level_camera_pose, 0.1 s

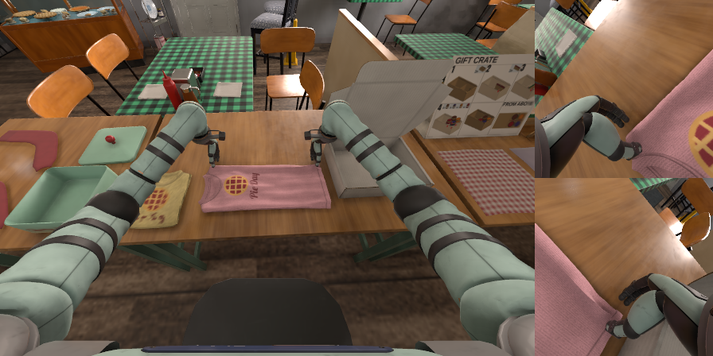R 178 506 428, 1 90 -43, -3 43 90, 37, tips 13 14 104, 17 64 105, 3 64 105. L -194 506 423, 1 90 -43, 2 -43 -90, 36, tips 13 -15 104, 18 -63 106, 4 -64 105. Base. Head 0 47. Camera 542, 0 82 57, 100 0 0
R544626357501590457497543590037t500500500i500500500m500500500 L451627356501590457502457410036t500500500i500500500m500500500 B500500500 E500500

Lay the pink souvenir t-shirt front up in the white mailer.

R544625358501593463497537593036t500501500 L451625356501593462502462407036
